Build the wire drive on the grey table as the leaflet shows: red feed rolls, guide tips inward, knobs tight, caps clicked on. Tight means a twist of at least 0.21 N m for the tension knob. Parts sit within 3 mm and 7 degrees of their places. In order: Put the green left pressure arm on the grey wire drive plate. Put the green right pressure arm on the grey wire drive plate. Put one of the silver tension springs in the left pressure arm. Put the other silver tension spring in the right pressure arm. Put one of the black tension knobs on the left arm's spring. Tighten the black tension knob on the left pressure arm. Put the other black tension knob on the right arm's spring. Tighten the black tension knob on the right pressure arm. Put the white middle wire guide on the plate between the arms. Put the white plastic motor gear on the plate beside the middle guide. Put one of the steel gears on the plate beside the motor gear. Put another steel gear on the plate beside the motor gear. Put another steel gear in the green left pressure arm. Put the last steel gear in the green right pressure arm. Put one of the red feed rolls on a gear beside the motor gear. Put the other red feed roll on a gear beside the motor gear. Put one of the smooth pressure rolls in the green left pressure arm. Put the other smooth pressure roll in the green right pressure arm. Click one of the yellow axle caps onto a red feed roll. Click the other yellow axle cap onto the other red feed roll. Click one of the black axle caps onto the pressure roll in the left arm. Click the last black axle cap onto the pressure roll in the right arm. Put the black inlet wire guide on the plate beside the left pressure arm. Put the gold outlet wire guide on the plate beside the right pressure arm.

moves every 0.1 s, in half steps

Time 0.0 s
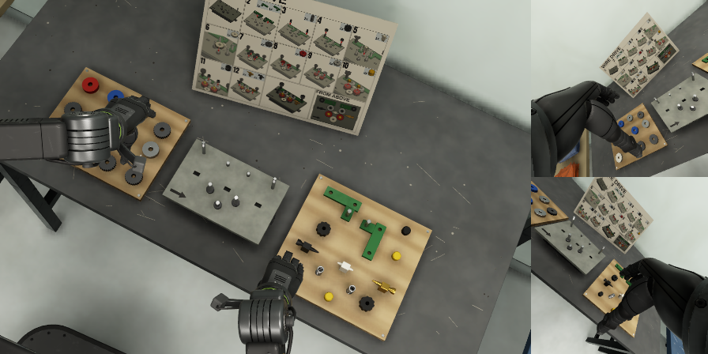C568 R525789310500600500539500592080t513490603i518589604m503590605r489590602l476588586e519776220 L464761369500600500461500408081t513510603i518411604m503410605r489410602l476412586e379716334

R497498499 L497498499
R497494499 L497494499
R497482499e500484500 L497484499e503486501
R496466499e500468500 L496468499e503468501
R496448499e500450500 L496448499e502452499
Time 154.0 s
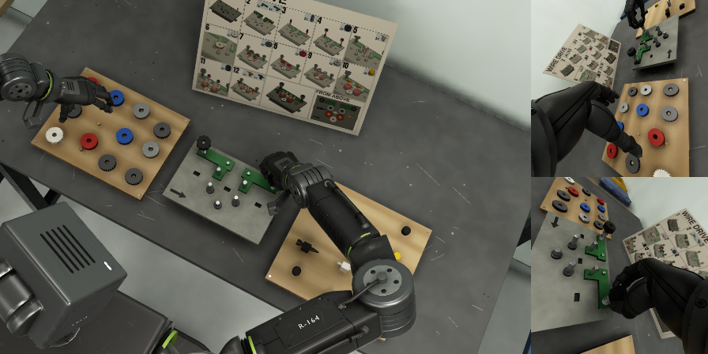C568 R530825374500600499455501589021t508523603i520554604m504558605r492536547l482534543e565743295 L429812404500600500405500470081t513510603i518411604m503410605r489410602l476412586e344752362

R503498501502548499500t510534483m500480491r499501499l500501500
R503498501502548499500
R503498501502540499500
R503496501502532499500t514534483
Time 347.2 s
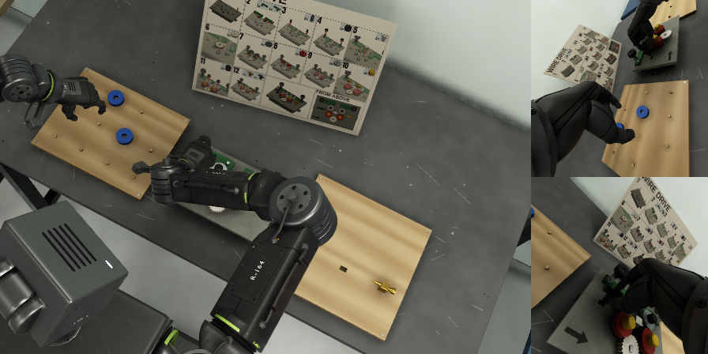C568 R487826382504600508545491589003t513528604i513549605m506538552r492536547l482535543e535747329 L430811403500600500405500469028t512488604i512433605m505463562r492466555l482467550e344752362

R501508497502500499500
hold
hold
hold
R501502497
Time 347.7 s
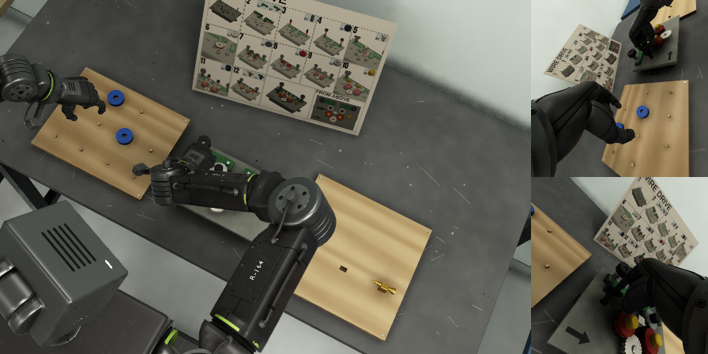C568 R487827382504600508545491589003t513528604i513549605m506538552r492536547l482535543e535748329 L430811403500600500405500469028t512488604i512433605m505463562r492466555l482467550e344752362

R501506497500502500500
R504510499498502501500
R504512499
R502512499
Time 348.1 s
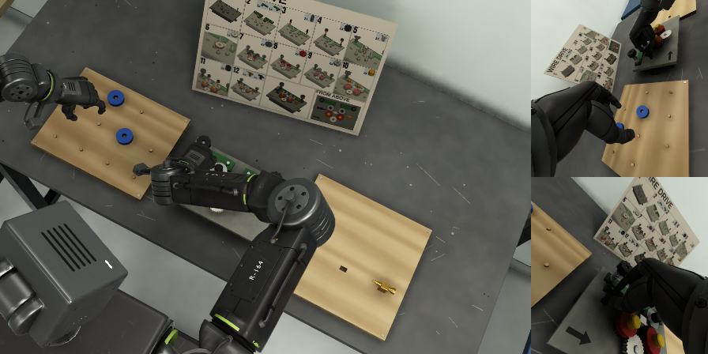C568 R488829382504600507546491588003t513528604i513549605m506538552r492536547l482535543e534749329 L430811403500600500405500469028t512488604i512433605m505463562r492466555l482467550e344752362

R501510497
R501510497
R501510497
R501510497
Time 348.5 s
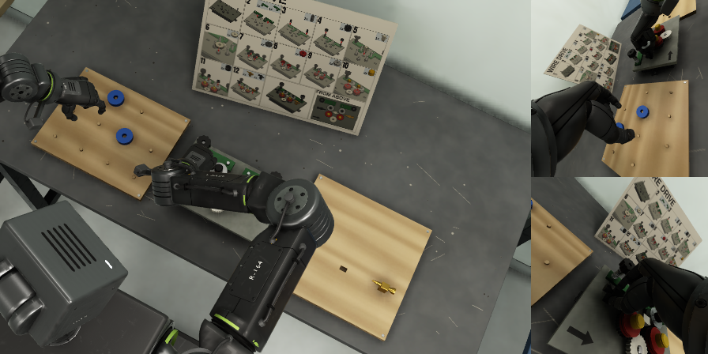C568 R488831382504600507546492588003t513528604i513549605m506538552r492536547l482535543e534750329 L430811403500600500405500469028t512488604i512433605m505463562r492466555l482467550e344752362

R501510497
R501510496
R501508496e493500504
Re493498504
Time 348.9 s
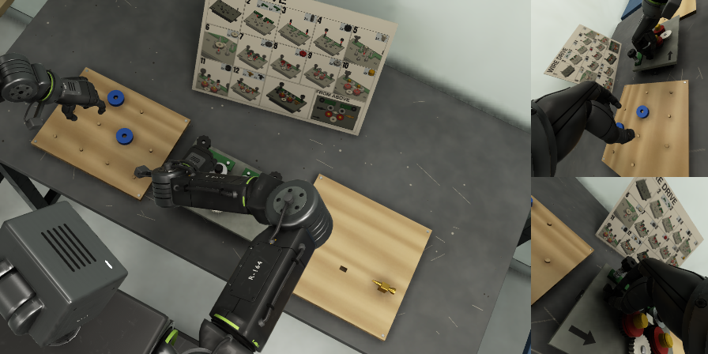C568 R488832382504600507546492588003t513528604i513549605m506538552r492536547l482535543e534751330 L430811403500600500405500469028t512488604i512433605m505463562r492466555l482467550e344752362

R501498497
hold
hold
hold
